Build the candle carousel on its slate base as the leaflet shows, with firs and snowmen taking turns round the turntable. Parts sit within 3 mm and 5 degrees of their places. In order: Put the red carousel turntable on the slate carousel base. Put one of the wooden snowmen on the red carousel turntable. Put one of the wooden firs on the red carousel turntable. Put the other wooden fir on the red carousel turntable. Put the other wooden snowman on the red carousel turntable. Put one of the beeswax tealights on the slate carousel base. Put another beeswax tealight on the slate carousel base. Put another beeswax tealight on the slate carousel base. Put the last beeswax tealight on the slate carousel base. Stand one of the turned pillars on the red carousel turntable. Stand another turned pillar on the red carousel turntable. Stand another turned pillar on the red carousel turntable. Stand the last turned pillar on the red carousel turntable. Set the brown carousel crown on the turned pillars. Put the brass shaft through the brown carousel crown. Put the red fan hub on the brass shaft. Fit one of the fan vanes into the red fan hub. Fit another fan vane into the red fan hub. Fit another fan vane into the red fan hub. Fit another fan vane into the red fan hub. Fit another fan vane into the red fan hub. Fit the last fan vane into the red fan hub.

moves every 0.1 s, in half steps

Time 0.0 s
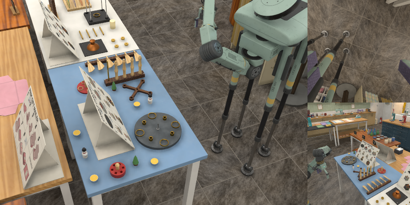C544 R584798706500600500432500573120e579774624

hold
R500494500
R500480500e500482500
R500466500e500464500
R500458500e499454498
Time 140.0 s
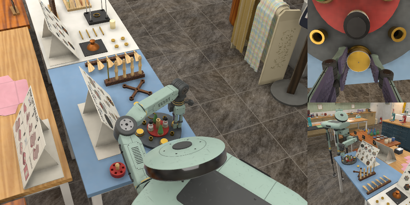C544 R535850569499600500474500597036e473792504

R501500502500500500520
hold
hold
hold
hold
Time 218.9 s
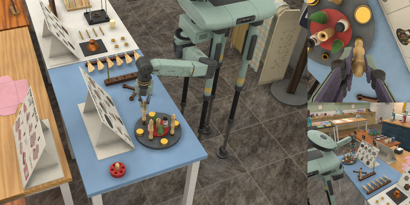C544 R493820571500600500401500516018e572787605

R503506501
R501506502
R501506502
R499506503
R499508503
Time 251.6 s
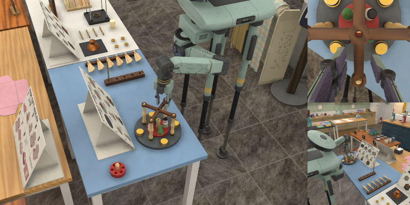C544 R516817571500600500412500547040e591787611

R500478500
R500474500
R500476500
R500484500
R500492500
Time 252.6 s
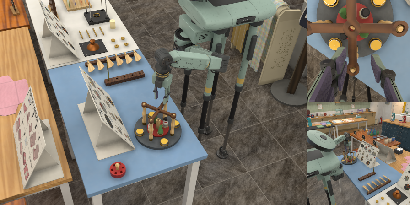C544 R514810574500600499412500547040e589783612

R457480547498500501500
R449484557497500502500
R443490563
R439496568498500501500e469494489
R439498568498500501500e462500486
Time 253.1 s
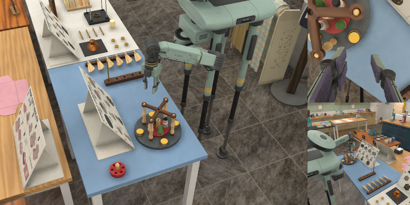C544 R499806590499600496412500547040e583780611

R437500572498500504500e459502484
R437500572e455500486
R437498572498500501500e448500486
R440498570498500501500
R437498572497500502500
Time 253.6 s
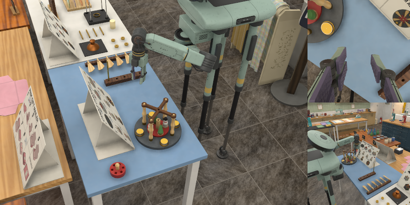C544 R483806609497600494412500547040e570779608

R435500573e436490494
R437500572498500501500
R439502568499500503500
R440500570498500504500
R441500571
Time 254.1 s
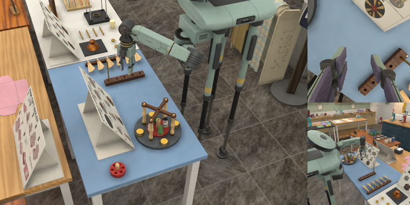C544 R467806628496600491412500547040e554775608

R437502572498500501500
R437502569497500502500
R439500568e419502512
R442498569e419508512
R444502567499500503500e425498520
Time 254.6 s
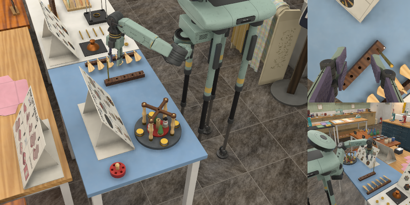C544 R451806646495599489411500546040e533772612

R445504566498500504500
R455508555
R463514543498502501500e450510515
R477518527e462522503
R487518520498500501500e472526497
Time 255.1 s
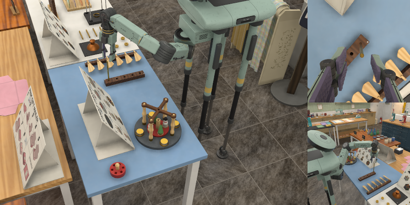C544 R442809658494599488412500547040e519772617

R495516510
R496512505
hold
R500502500
hold
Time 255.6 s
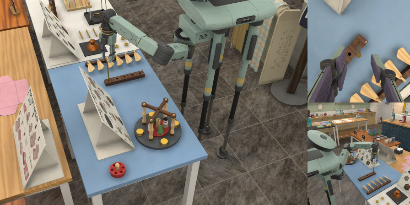C544 R441811659494599487412500547040e517775617

hold
R499508498501500502484
R499516498
R499522498
R500526500
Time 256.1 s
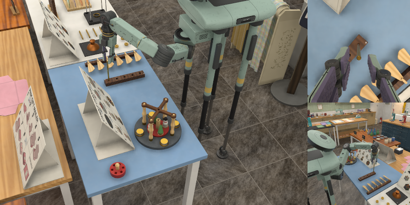C544 R441815659493599488412499547026e517776616

R500528500
R499530498
R499528498502502499500
R497528499
R497528499
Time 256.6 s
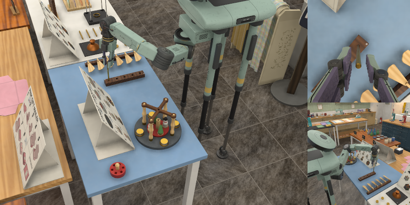C544 R441822658493599488412500547024e517780614

R500526500
R502522499
R500520500
R500518500
R501514502
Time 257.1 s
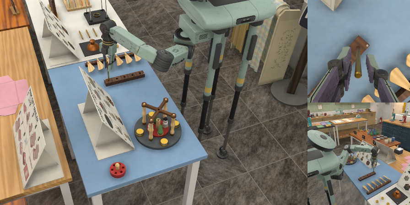C544 R441828658493599488412500547024e517782613

hold
hold
hold
R501500502500500500476
R502500503
hold
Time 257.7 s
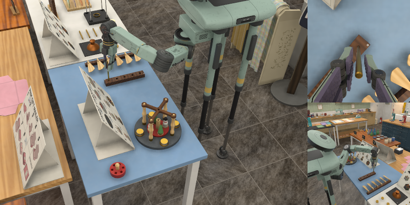C544 R441828659493599488412500547015e517782613

hold
hold
hold
R500492500
R500484500
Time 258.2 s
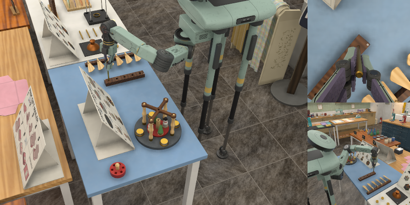C544 R441827659493599488412500547007e517782613

R500478500
R500478500
R500474500
R501468502
R502462503498504501500
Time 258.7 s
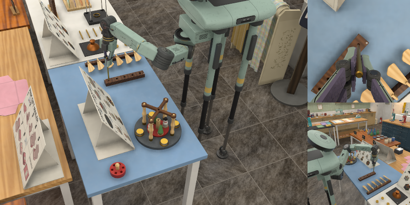C544 R441820659493599488412499548007e517779614

R503458505498508501500
R503450505500512500500
R504442507500516500500
R508438509500518500500
R511440510500520500500
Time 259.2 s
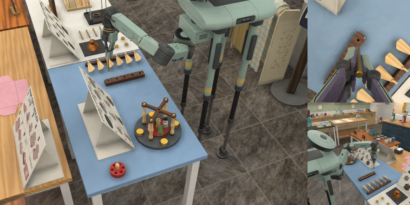C544 R443806661491599489419499559007e517775617

R513448513499524498500
R515458516499528498500
R520466520500530500500
R523472521500534500500
R524476523500534500500
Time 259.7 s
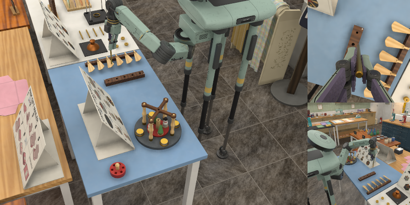C544 R448796665489599491438500578007e518772618

R524478525500534500500
R525478527499536498500
R525476527501536497500
R524478525502534499500
R524478525500534500500
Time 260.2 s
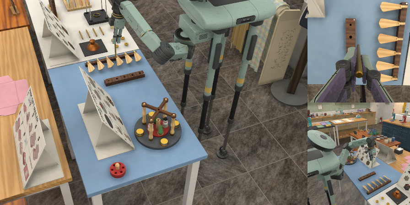C544 R454791672487599496465500594007e517773618

R524480525500536500500
R524478525499536498500
R524478523499534498500
R525478524500534500500e499494506
R525478524502536499500e505490504
